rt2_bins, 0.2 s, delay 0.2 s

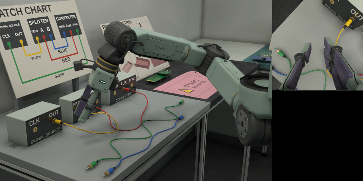R 711 21 103, 39 19 -90, 49 -87 3, 28. Camera 233 886 489, 33 -89 -31, -94 -35 0

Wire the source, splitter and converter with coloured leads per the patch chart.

0 110 140 126 125 125 156 196
